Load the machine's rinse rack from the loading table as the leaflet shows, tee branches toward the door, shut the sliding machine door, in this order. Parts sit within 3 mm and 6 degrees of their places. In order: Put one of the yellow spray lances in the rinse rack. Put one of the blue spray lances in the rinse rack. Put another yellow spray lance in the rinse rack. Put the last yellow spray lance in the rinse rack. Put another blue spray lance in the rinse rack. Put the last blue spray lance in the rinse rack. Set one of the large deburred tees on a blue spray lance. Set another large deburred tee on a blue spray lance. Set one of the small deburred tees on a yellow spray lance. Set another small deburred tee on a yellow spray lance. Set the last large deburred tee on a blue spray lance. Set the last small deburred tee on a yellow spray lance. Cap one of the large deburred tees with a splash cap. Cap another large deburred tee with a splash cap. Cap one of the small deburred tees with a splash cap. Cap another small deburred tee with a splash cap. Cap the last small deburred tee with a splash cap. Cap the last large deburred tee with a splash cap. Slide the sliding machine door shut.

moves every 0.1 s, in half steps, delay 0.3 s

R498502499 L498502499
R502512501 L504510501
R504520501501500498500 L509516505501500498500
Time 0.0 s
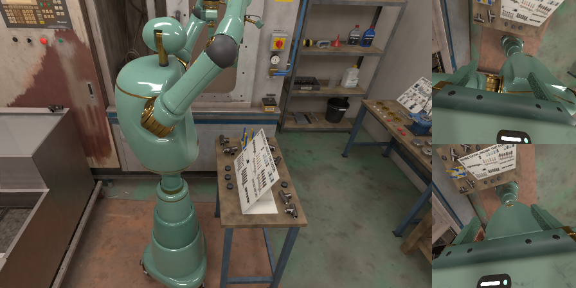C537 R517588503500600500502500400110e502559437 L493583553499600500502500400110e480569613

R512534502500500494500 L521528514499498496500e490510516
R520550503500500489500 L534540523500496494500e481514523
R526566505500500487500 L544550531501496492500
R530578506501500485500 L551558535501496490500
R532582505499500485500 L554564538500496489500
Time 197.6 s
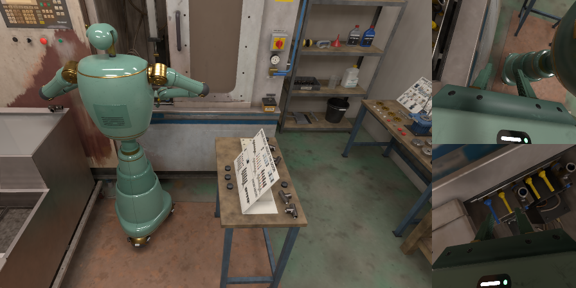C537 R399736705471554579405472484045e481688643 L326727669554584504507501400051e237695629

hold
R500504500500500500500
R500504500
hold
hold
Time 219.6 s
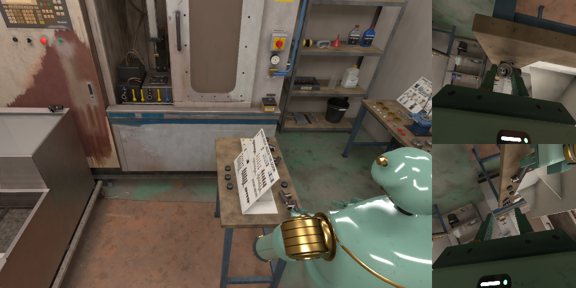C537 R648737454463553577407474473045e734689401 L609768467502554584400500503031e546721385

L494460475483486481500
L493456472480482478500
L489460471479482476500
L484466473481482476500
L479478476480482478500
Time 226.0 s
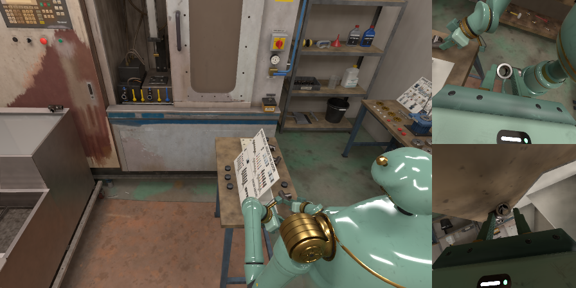C537 R604774487464553577407476473039e677709417 L579735418576564510512501401031e537727347

R492512510
R495510509
R497508509
hold
hold
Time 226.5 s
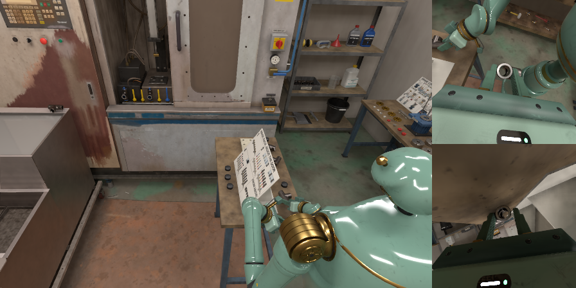C537 R602776489464553577407476473039e673709417 L579735418576564510512501401031e537727347

R497504503
hold
hold
R497504503500500500461
hold
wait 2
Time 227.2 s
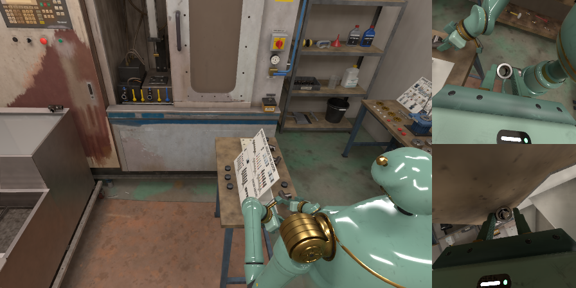C537 R602776490464553577407476473037e672709417 L579735418576564510512501401031e537727347

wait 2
R497502503
R497500503
R497494503
R497486501
R497482501
R497480503
R497480503
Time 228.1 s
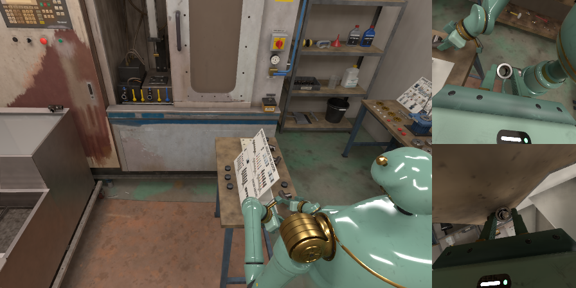C537 R602776490464553577407476473032e672709418 L579735418576564510512501401031e537727347

R497482503
R499488504e529492508
R499494504
R497498503
hold
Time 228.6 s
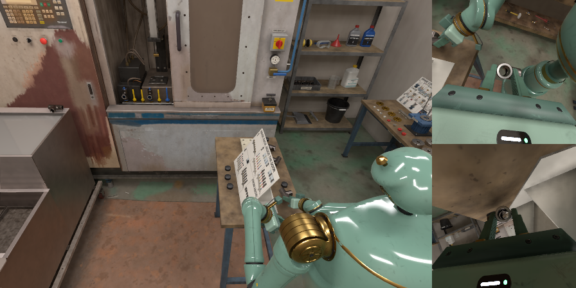C537 R602770490464553577407476473032e676707419 L579735418576564510512501401031e537727347

hold
R499496497499502502500
R505486493494504504500
R511472487489510507500
R517460481486514510500
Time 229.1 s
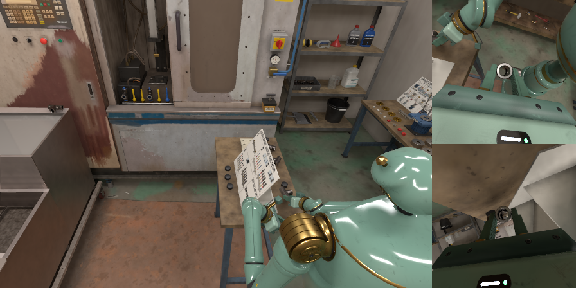C537 R602769490464553577407476473032e677706421 L579735418576564510512501401031e537727347

R520452473483518513500
R521450471478520515500
R522458468477522517500
R523470466477522517500
R521482465478522515500
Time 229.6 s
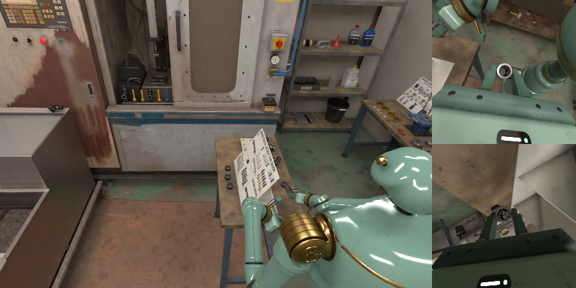C537 R606760485468559574407467486032e685705421 L579735418576564510512501401031e537727347

R521486465476522515500
R519488464476522515500
R518490462478522515500
R518492462478522515500
R518490462477522517500
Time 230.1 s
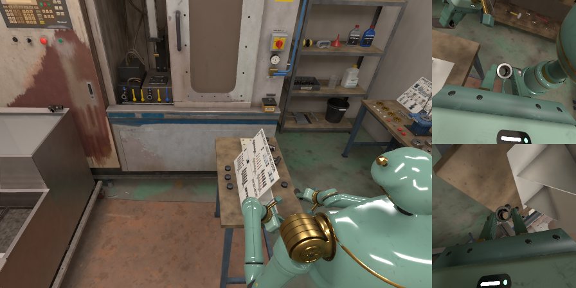C537 R614752474473572564414452517032e694706418 L579735418576564510512501401031e537727347

R520488462475524517500
R522490463476522515500
R519488464476522515500
R516488461475522517500
R515488463477522517500
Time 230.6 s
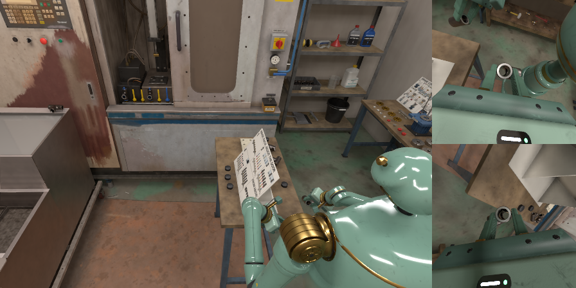C537 R619748464473581552428448545032e699708413 L579735418576564510512501401031e537727347

R515488463478522515500
R518488462476524515500
R518486462475524517500
R516488461475522517500
R516488461476522515500
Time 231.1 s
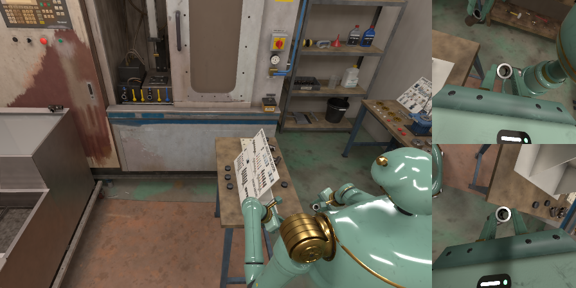C537 R625745453470587539447451569032e705708409 L579735418576564510512501401031e537727347

R515488463476522515500
R515486463475522517500
R515486463475522517500
R516486461476522515500
R516484461475522517500
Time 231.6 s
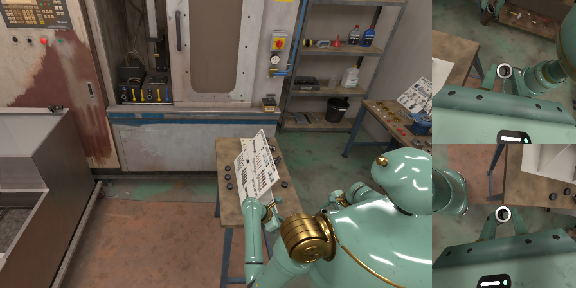C537 R630741443463590525469463588032e713707405 L579735418576564510512501401031e537727347

R516484461475522517500
R516486461475522517500
R516486461476522515500
R512486466478520513500
R510488472481516512500
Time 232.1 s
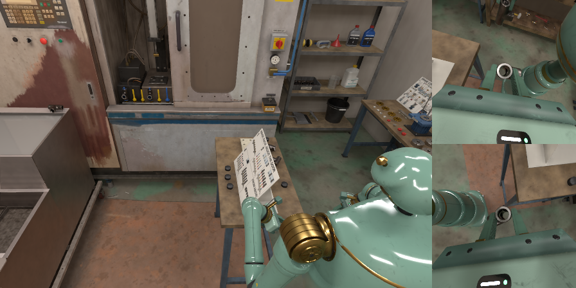C537 R635737432454588513493481598032e722703400 L579735418576564510512501401031e537727347

R507492481487512508500
R503494491492506506500
R499498497497502503500
R497500501
hold
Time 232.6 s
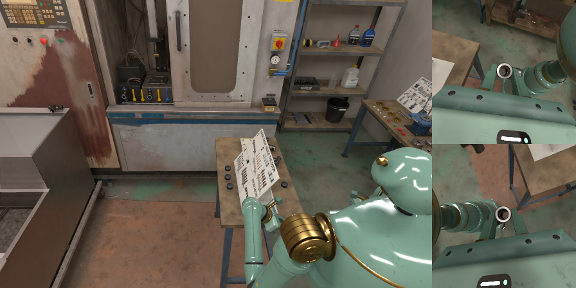C537 R639734424446584507509498600032e731698393 L579735418576564510512501401031e537727347

R497500503498500499500
hold
hold
hold
hold
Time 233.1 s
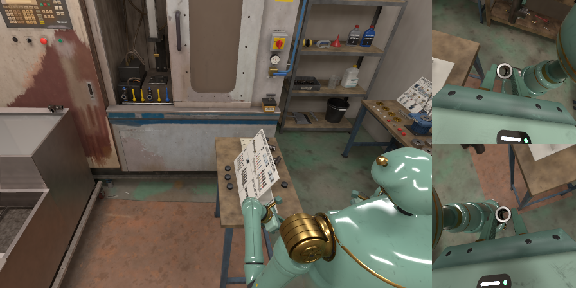C537 R640734424446584506509499600032e732698393 L579735418576564510512501401031e537727347

R496498501
R494498500
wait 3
B500501500
B500503500
B500507500
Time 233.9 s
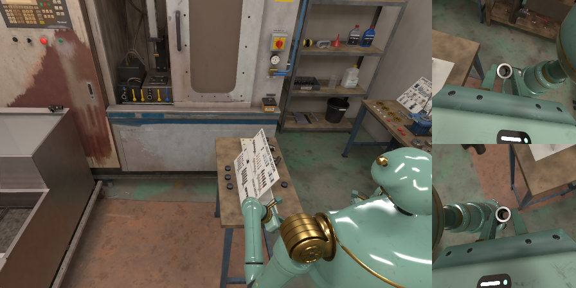C537 R639733424446584506509499600032e732698393 L579735418576564510512501401031e537727347

B500512499
B501516499
B501519499
B501523499
B501527499
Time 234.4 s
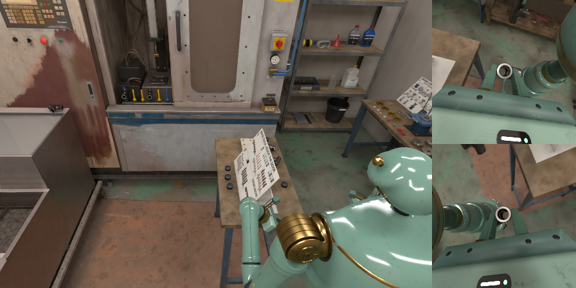C537 R636733423446584506510499600032e729698392 L575735418576564510512501401031e534727347

B501530498
B501535499
B501539499
B501541498
B502543497
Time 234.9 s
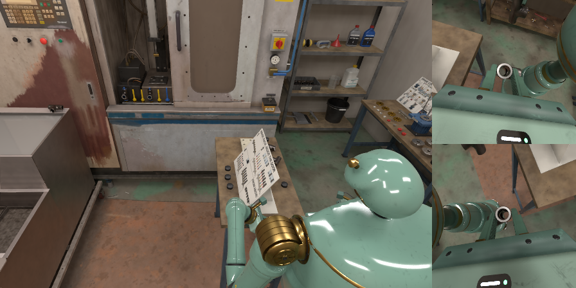C537 R621733421446584506510499600032e717698391 L561735416576564509511501401031e522727347

B502545497
B501547497
B501551497
B502553497
B502554497
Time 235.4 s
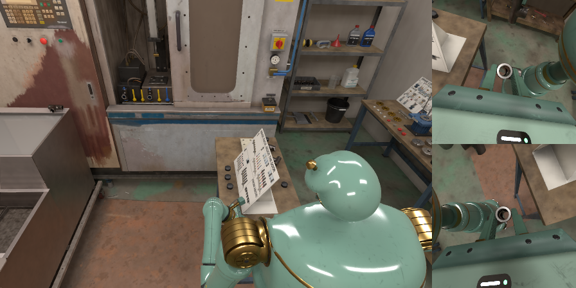C537 R599733420446584506511499599032e695697388 L539735415576564509510501401031e500728347

B502557497
B502558497
B502559497
B502560497
B502561497
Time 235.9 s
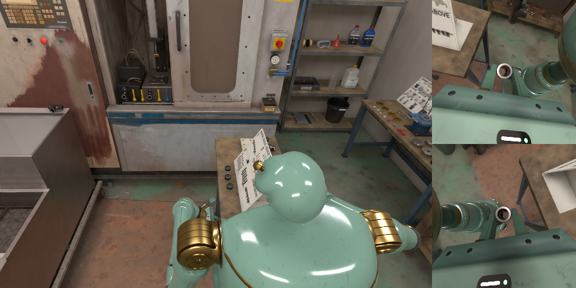C537 R571733418446584507512499599032e667697384 L511735414576564508509501400031e472728346

B502561497
B502561497
B502561497
B502561497
B502561497
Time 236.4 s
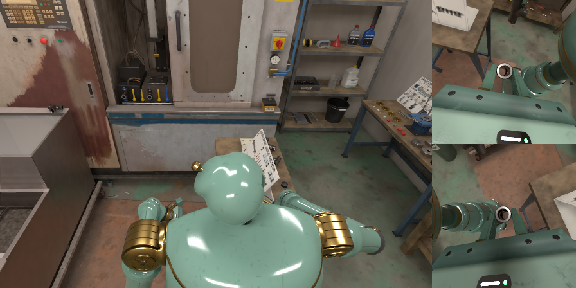C537 R539733416446584508513499599032e635697381 L479735413576564507508501400031e439728345

B502559497
B502558497
B502556497
B502554497
B502553497
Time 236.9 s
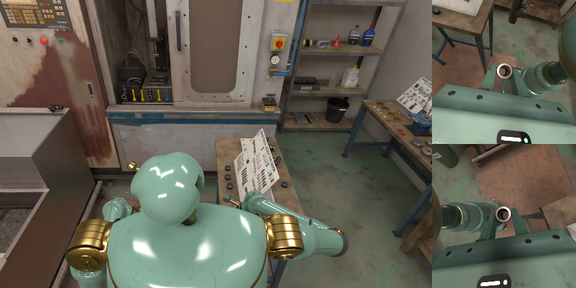C537 R507733415446584508514499599032e603697379 L447735412576564506507501400031e407728345

B502551497
B502549497
B502546498
B501543498
B501540498
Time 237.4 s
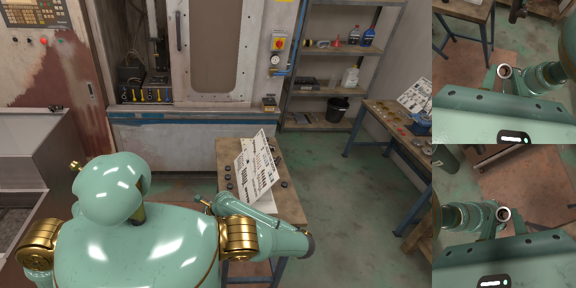C537 R480733414446584509515499599032e574697377 L419735411576564505506501400031e378728345

B501537498
B501534498
B501531498
B501527499
B501523499
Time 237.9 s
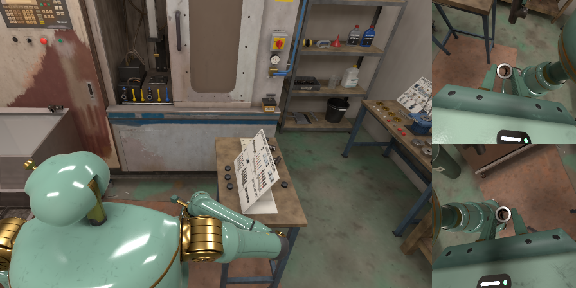C537 R460733413446584509516499599032e552697375 L400735411577564505505501400031e355728345

B501519499
B501515499
B500511499
B500507500
B500504500
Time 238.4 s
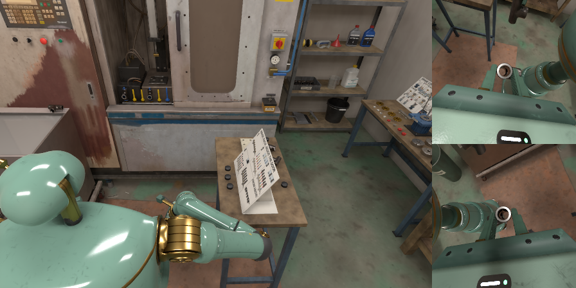C537 R447733413446584509517499599032e538697374 L386735411577564504505501400031e341728345

hold
B502500500
B503500500
B504500500
B506500500
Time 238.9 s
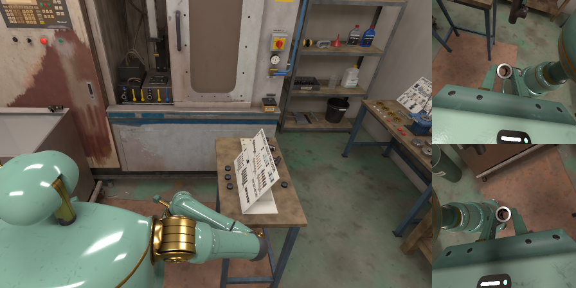C537 R443733413446584510517499599032e535697374 L383735411577564504504501400031e338728345

B507501500
B508501500
B510501500
B511501500
B512502500
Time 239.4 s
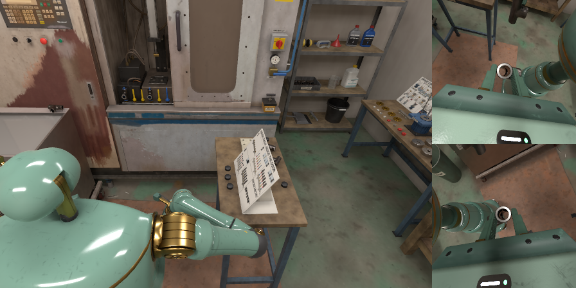C537 R443733416446584510517499599032e534697377 L383735414576564504504501400031e337728348

B513502500
B515502500
B516502500
B517502500
B519502500
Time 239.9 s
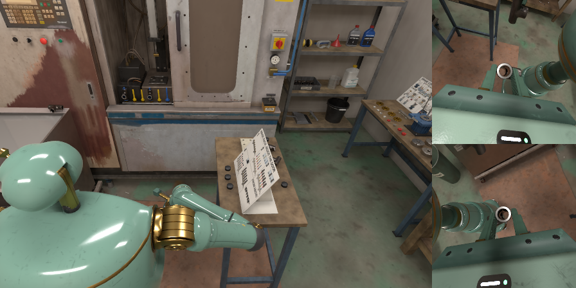C537 R442733422446584510517499599032e533697383 L381735420577564504504501400031e336728354

B520502500
B521503500
B522503500
B523503499
B524503499
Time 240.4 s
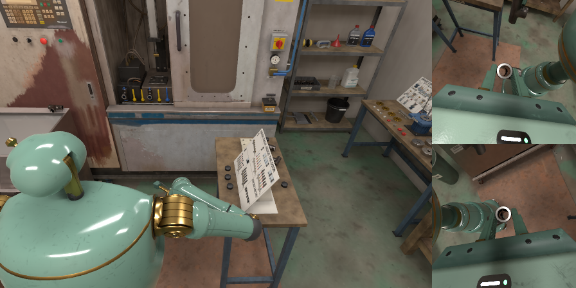C537 R440733432446584510517499599032e532697392 L380735430576564504504501400031e335728363

B525503500
B526503500
B527503500
B528504500
B529504500
